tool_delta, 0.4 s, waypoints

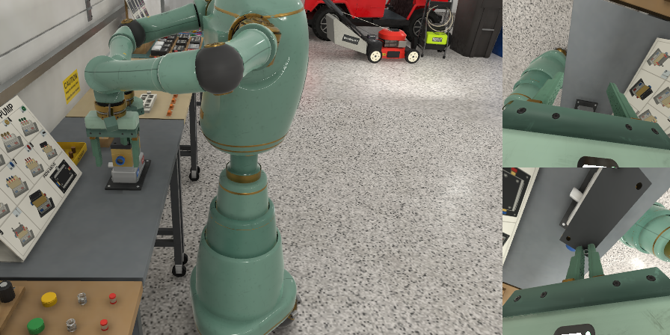R -350 563 1152, -1 100 0, 63 0 78, 9. L -301 498 900, 0 100 0, -100 0 -4, 77. Base. Camera 1567, 2 49 87, 100 -4 0

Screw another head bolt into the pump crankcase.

R500501500500499572498 L499500500500500500500 B500500499
